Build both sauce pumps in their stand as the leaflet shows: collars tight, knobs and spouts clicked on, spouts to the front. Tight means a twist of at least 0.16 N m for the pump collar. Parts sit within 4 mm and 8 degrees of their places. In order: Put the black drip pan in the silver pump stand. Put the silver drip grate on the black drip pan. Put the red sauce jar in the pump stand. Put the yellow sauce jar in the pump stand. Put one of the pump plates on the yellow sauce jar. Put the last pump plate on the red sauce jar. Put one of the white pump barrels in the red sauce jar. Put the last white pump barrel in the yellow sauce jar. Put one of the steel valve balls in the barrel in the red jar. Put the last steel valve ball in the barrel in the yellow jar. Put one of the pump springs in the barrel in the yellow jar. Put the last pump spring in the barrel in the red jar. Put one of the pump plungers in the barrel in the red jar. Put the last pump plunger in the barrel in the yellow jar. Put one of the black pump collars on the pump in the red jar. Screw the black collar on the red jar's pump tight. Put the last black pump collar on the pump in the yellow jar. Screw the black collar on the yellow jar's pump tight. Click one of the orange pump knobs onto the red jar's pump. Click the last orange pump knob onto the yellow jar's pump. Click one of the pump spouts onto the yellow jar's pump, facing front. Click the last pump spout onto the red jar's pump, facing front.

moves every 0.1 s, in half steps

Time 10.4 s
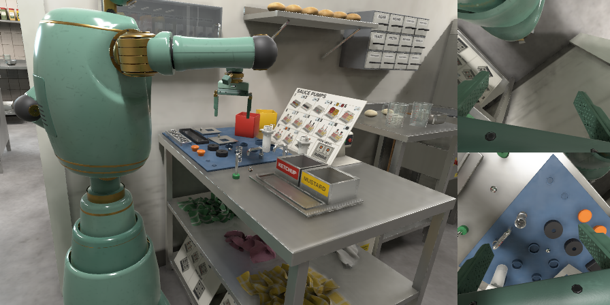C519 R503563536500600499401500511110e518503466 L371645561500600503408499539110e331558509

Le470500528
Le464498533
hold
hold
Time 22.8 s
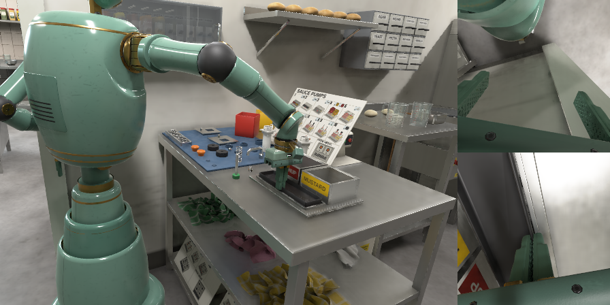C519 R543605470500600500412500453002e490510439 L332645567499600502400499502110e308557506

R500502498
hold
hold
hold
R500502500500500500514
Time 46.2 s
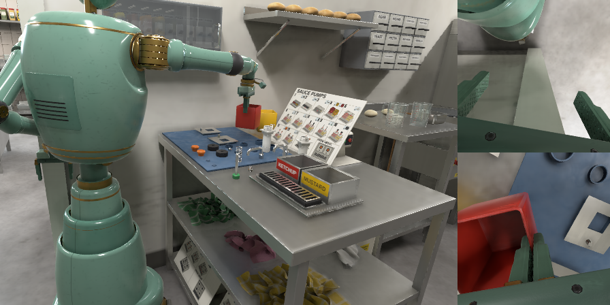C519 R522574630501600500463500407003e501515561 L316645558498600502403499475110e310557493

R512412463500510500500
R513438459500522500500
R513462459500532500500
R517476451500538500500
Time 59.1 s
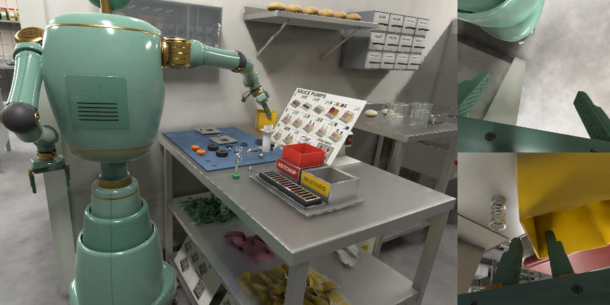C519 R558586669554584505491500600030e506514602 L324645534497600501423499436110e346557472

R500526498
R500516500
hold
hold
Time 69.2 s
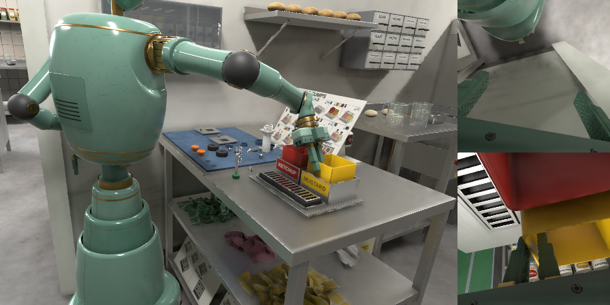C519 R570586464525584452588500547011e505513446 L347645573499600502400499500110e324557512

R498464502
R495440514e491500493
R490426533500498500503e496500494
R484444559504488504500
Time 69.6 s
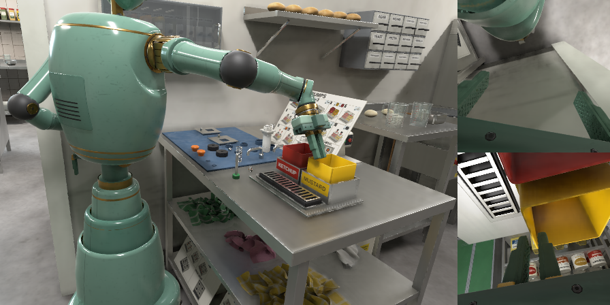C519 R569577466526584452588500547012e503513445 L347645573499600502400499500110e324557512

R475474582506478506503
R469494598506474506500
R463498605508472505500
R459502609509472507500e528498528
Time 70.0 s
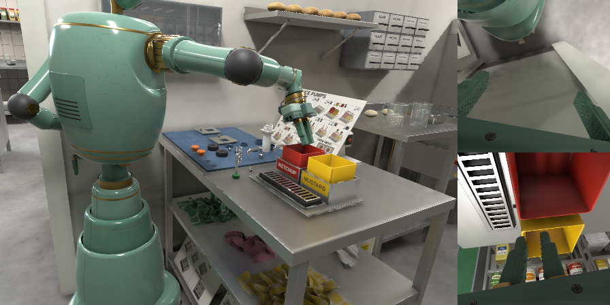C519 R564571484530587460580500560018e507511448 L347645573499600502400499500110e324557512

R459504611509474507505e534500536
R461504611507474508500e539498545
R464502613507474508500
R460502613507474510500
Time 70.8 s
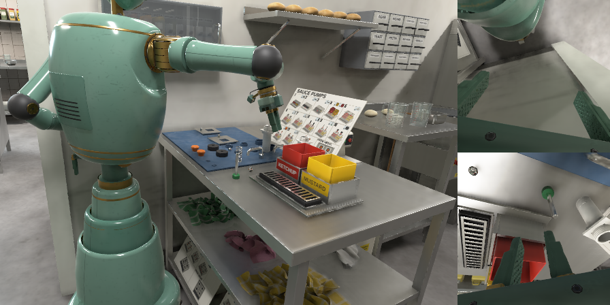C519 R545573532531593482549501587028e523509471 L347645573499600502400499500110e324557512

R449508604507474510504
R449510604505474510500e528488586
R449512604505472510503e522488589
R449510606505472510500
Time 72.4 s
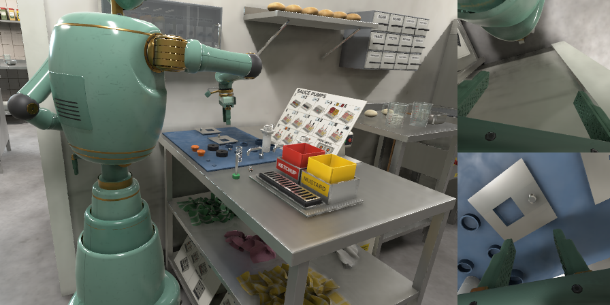C519 R497588616508600501474501597050e516516548 L347645573498600502400498500110e324557512

R438524592499474508500
R442524586499476508500
R449524576499478508500
R462518557500484506500
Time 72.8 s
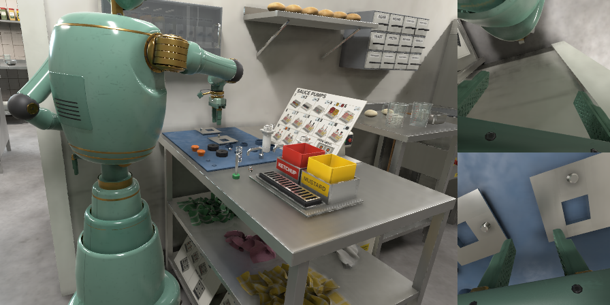C519 R485593634501600499458502591050e499523565 L347645574498600502400498500110e324557512

R473512538500488502505
R487506519502494500500
R496504506502498500497
hold
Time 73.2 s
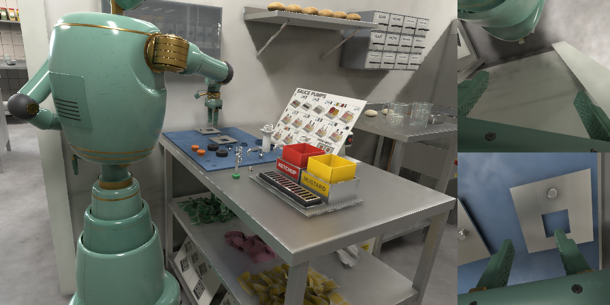C519 R481595639500600499453501588052e492524569 L347645573499600502400499500110e324557512

hold
hold
hold
R500504500
R500514500
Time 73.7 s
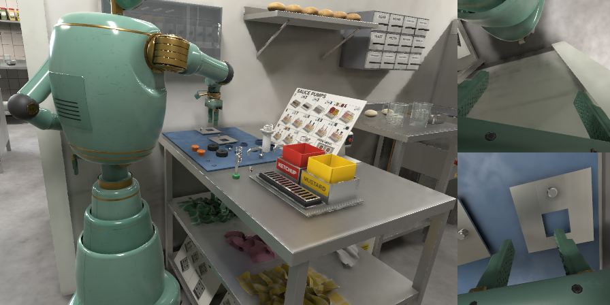C519 R481596639500600499453501588052e492525569 L347645573499600502400499500110e324557512

R500528498
R502536498
R502540500
R500538500
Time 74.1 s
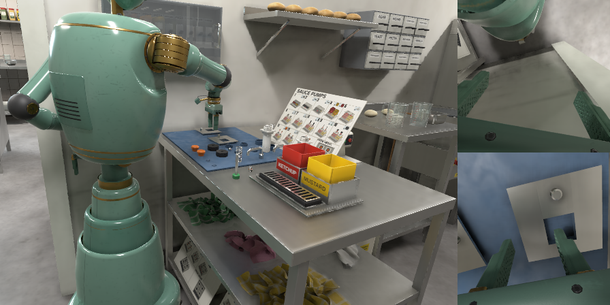C519 R481601639500600499453501588052e489529569 L347645573499600502400499500110e324557512

R500530500
R500520498
hold
hold
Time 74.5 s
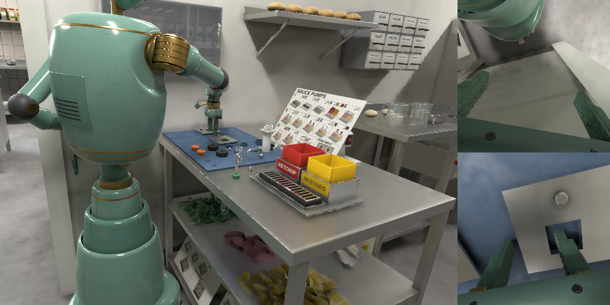C519 R481607638500600499453501588052e487531570 L347645573499600502400499500110e324557512

hold
R500500500500500500460
R500500500500500500460
R498500500500500500460
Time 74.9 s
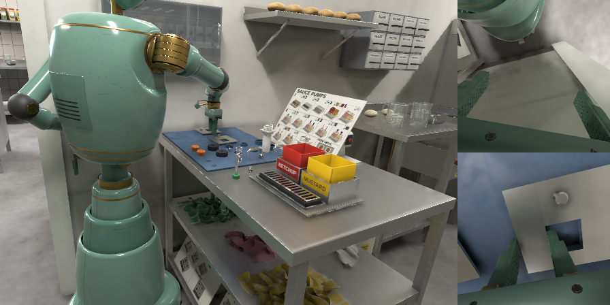C519 R481607639500600499453501588034e487531570 L347645573499600502400499500110e324557512

R498498500500500500490
R500498500500500500490
R500498500500500500490
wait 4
R502484500
R504466496
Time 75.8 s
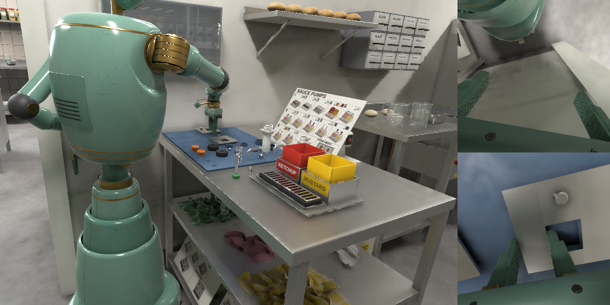C519 R481606639500600499453501588034e487531570 L347645574499600502400499500110e324557512

R516448475
R529438450e585460454
R545442427e598458435
R552456410e595466421
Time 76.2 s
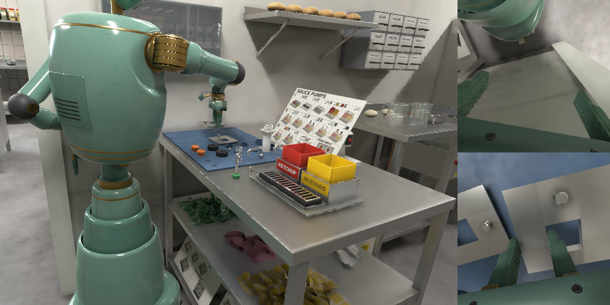C519 R487595630501600500453500588034e503524561 L347645573499600502400499500110e324557512

R555466402
R555468402
R555468400
R555468400
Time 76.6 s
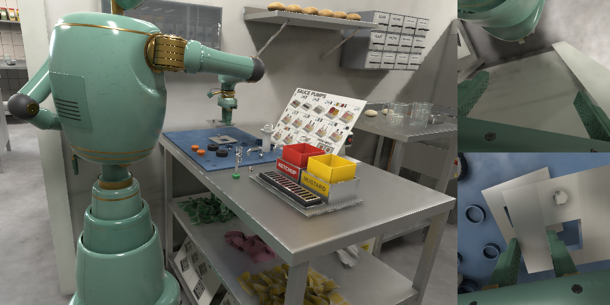C519 R500588607500600500453500588034e520518542 L347645574499600502400499500110e324557512

R557470402
R558472404
R558474404
R558472404
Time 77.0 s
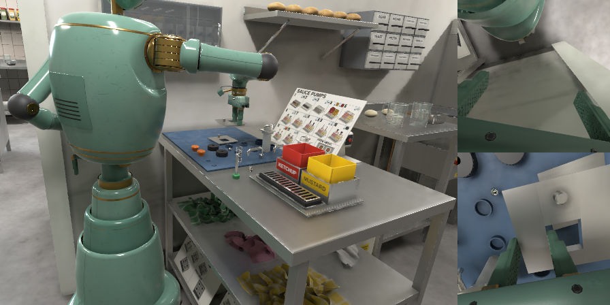C519 R512582587500600500453500588034e528514521 L347645573499600502400499500110e324557512

R558474406
R558478406
R560480404
R561480402
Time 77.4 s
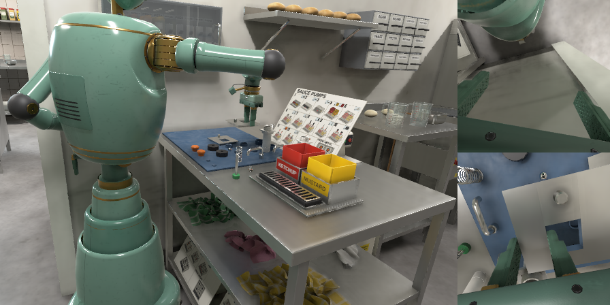C519 R524578568500600500453500588034e530512499 L347645573499600502400499500110e324557512

R559478400
R557478400
R559480402
R561482402
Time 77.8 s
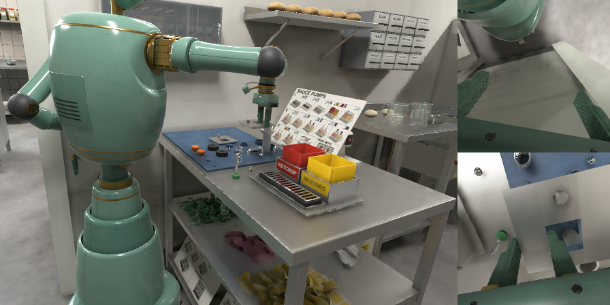C519 R537574547500600499452500588034e526509479 L347645573499600502400499500110e324557512

R559482400
R557482400
R559484402
R565486401
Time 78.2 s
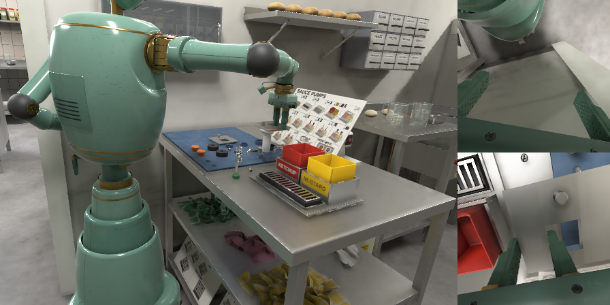C519 R550570527500600499452500588034e519507463 L347645573499600502400499500110e324557512

R566486403e473498456
R563486401e473504462
R559488402
R557490402
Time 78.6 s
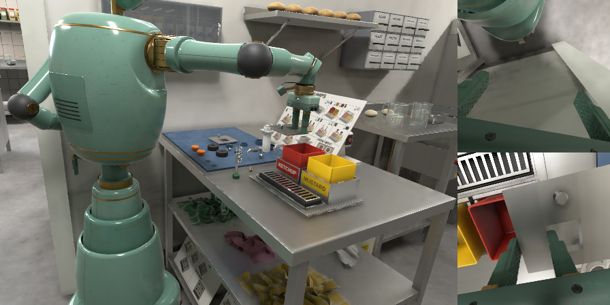C519 R563568506499600499452500588034e513508455 L347645573499600502400499500110e324557512

R558488404
R560488404
R557492402e493506492
R555500402e500510500
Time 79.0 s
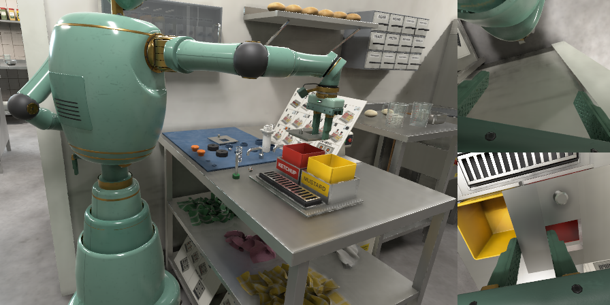C519 R575567485499600500452500588034e511508452 L347645573499600502400499500110e324557512

R552510410
R549518423
R533526452
R515528479
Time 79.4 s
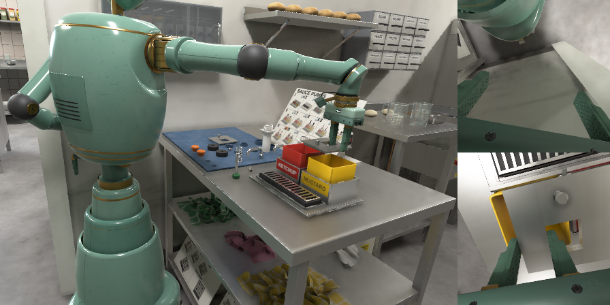C519 R583571472499600500453500588034e513509455 L347645573499600502400499500110e324557512

R504518496
hold
hold
hold
R502502494502500502500
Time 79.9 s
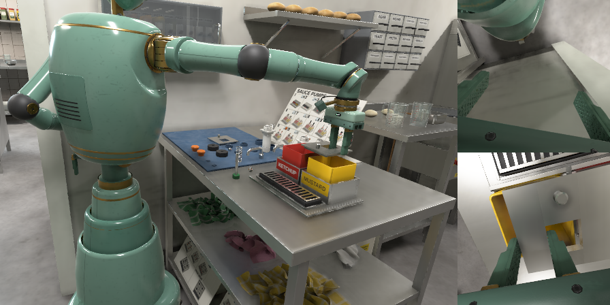C519 R584573471500600499453501588034e514509455 L347645573499600502400499500110e324557512

R505506488502500504500
R510512477503500508500
R514516471503500510500
R512514473503502508500
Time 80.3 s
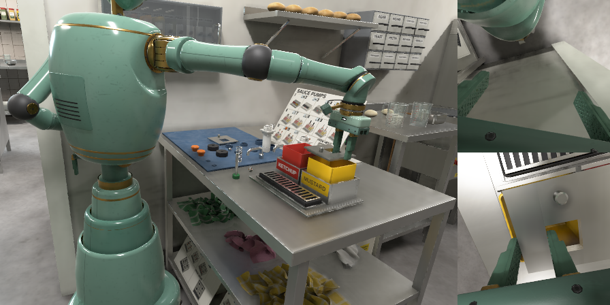C519 R586576467495600501453497588034e517509460 L347645573499600502400499500110e324557512

R509508481
R503510490500500502500
R502512498
R504508500
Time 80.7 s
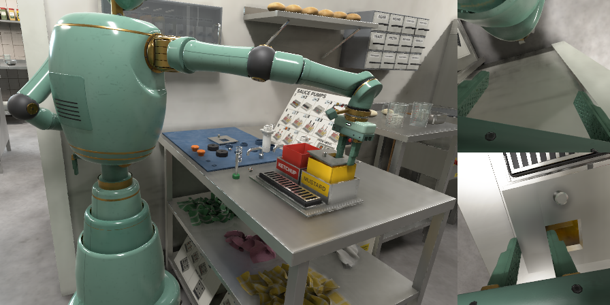C519 R587579464493600502453495588034e520510465 L347645573499600502400499500110e324557512

R506502500500500498500
R504502498497500492500
R500504498495500486500
R496504500
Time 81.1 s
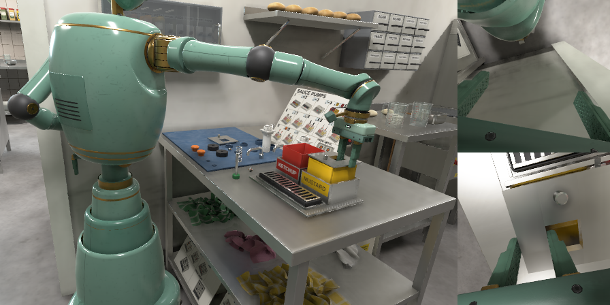C519 R588580464498600499453500588034e518510462 L347645573498600502400498500110e324557512

R496504500
hold
hold
hold
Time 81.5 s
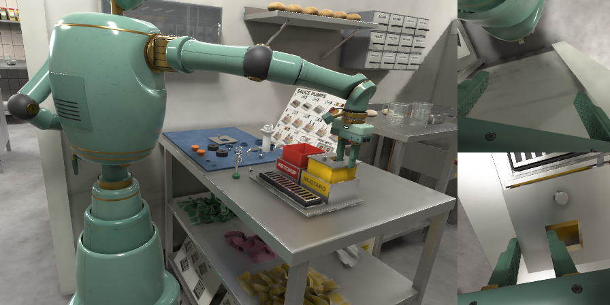C519 R588580464500600499453501588034e517509460 L347645573499600502400499500110e324557512

R498488502
R496476506
R487470519
R476470532
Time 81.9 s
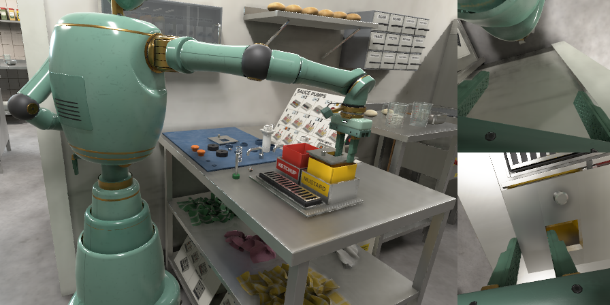C519 R586576467500600499453501588034e516509458 L347645573498600502400498500110e324557512

R476474534
R482480527
R491490515
R496496504
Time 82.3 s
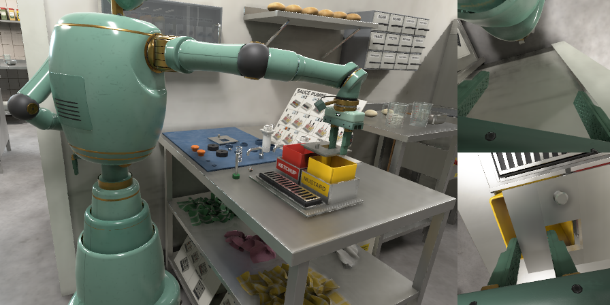C519 R583573471500600499453501588034e514508455 L347645573498600502400498500110e324557512

hold
hold
R504500496500500498500
R511502487500500496500e500508498
R518506475499500492500
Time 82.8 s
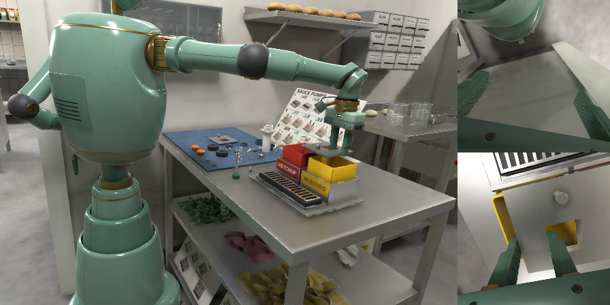C519 R584574470501600499453501588034e514509455 L347645573499600502400499500110e324557512

R522510466497500490500
R518510469497500492500
R513508479500500494500
R505510490
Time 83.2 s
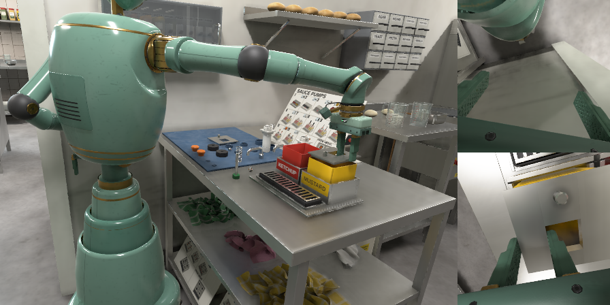C519 R589576464506600498453505588034e514509455 L347645573499600502400499500110e324557512

R500510498
R494506502
R492504503500500502500
R494508500503500508500
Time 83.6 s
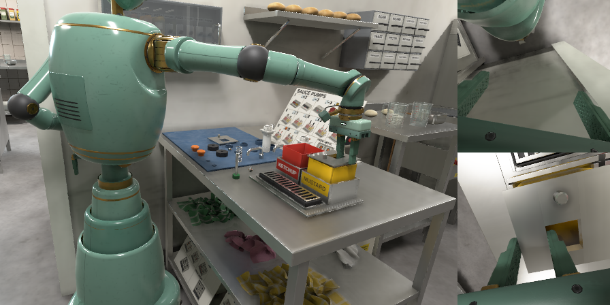C519 R588578464507600498453505588034e514509455 L347645573499600502400499500110e324557512

R498514500505500514500
R502510502
R502506502
hold
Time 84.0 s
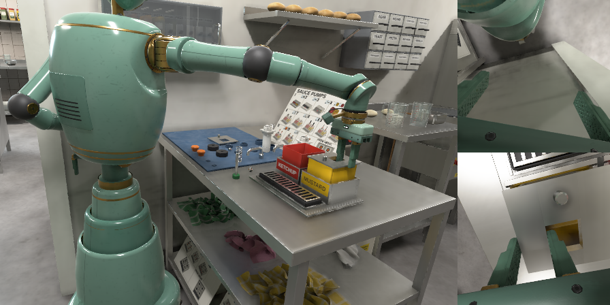C519 R588580464500600499453501588035e517510460 L347645573499600502400499500110e324557512

hold
hold
R500502500500500500515
R500502500500500500509
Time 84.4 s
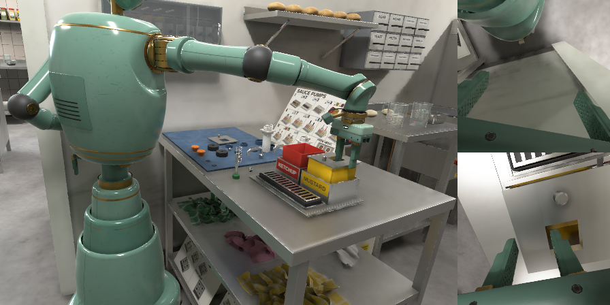C519 R588581464500600499453501588046e517510460 L347645573499600502400499500110e324557512

hold
hold
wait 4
R500500498
hold
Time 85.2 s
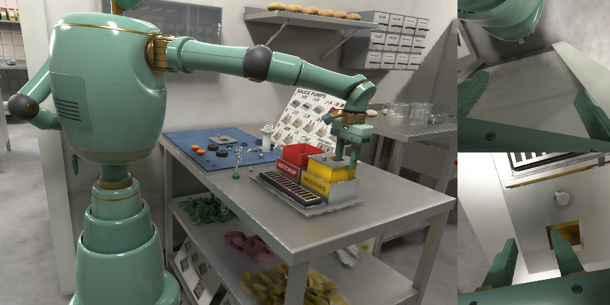C519 R588581464500600499453501588043e517510460 L347645573499600502400499500110e324557512

hold
hold
R500484500
R500466502
R493442513
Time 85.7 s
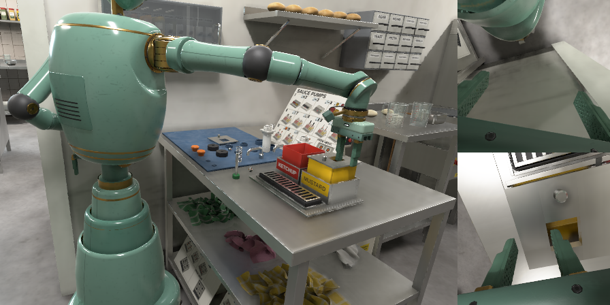C519 R588579464500600499453501588043e517510459 L347645573499600502400499500110e324557512

R482426525500496500504
R463444545500484500500
R446474564500474500497e469504462
R435496581500468500500
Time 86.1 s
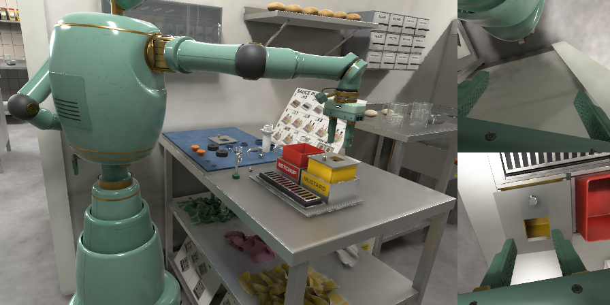C519 R581567473501600499444501583045e511509452 L347645573499600502400499500110e324557512

R432502587500466502500
R428504591502466502500
R428506591502468502500e493504492
R428510591500468504500
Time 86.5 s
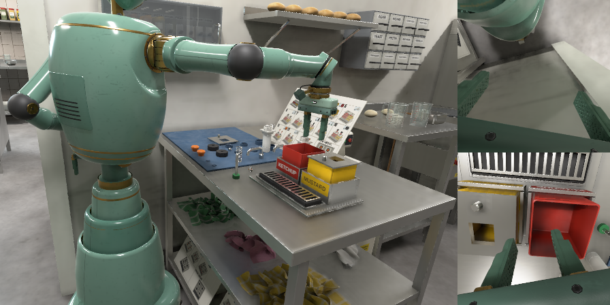C519 R567567491502600499427502568044e508509449 L347645573499600502400499500110e324557512

R430512591500466504505
R432514595502466502500
R435512599502466502500
R437512599500466502500
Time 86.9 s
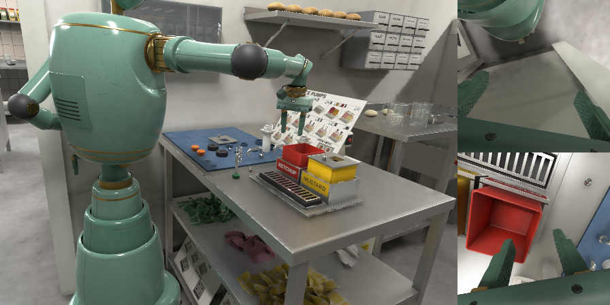C519 R554570510501600500413501548049e511508452 L347645573499600502400499500110e324557512

R439514600500468502500
R439518600500468502500
R437520599502468502503
R439520598502468502500
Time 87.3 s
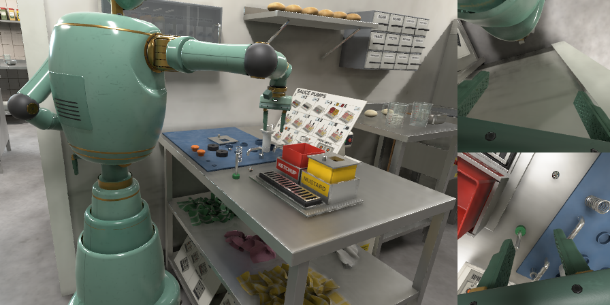C519 R542573528501600499404501529051e519508463 L347645573498600502400498500110e324557512

R443518600500468502497
R447520600500466500500
R449522600502468500500e534504594
R449522600502468500500e529502600
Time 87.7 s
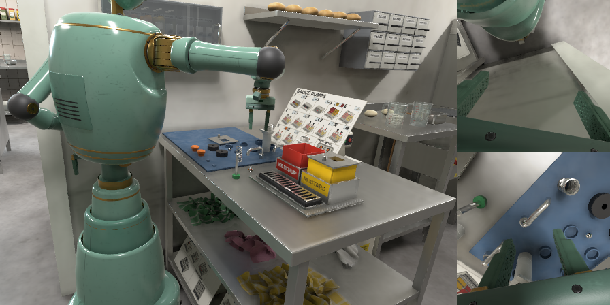C519 R529578552501600499400501503049e527510481 L347645573498600502400498500110e324557512

R451522600502468500500e523502605
R451528600500468500500
R455528599500468500504
R455530599502470500500
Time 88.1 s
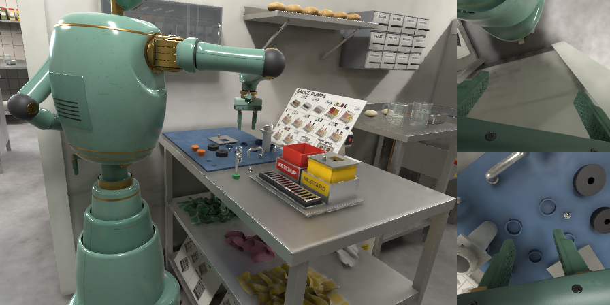C519 R519584573501600499402501480053e530511504 L347645573498600502400498500110e324557512

R454530597502470500500
R457532599502468500500
R461532601502468500500
R464530597502472500500
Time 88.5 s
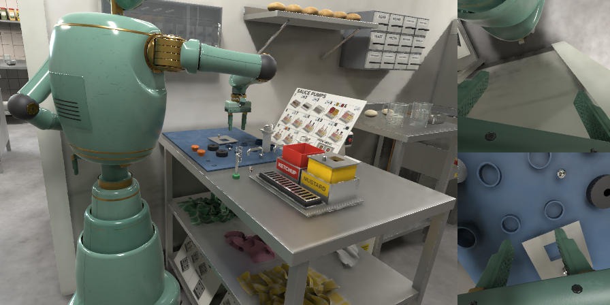C519 R510590594501600499409500458053e527516526 L347645573498600502400498500110e324557512

R470526588502474500503
R479520568502480500500
R487516543502488500495
R495508520502494500500
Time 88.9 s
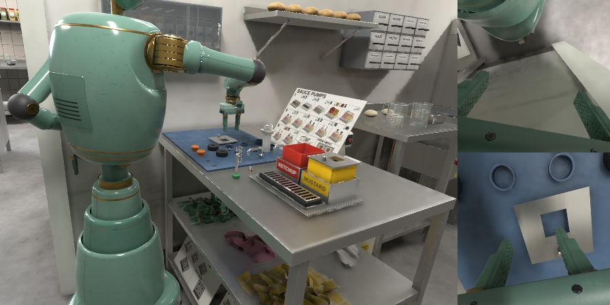C519 R505595608500600500416500446051e520521540 L347645574499600502400499500110e324557512

hold
hold
hold
hold
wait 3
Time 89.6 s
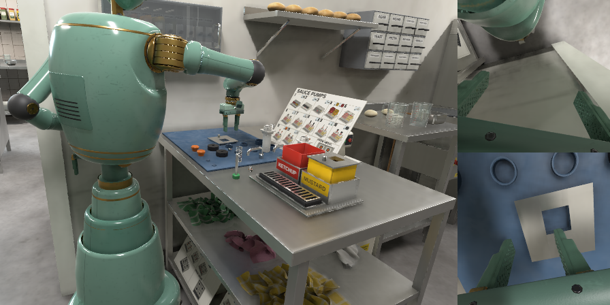C519 R505596609500600500417501445051e520521541 L347645573499600502400499500110e324557512

R502500500
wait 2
R500498500
hold
R500500500
R500508498
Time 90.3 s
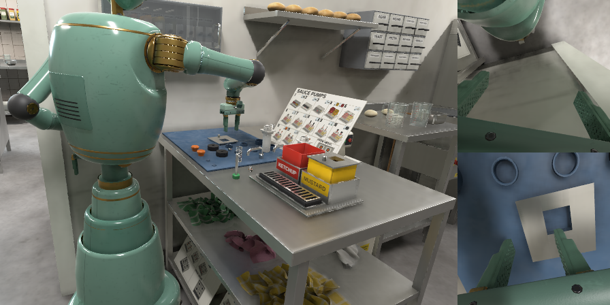C519 R505596609500600500417501445051e520521541 L347645573499600502400499500110e324557512

R500516498
R502528496
R502538496
R500542496
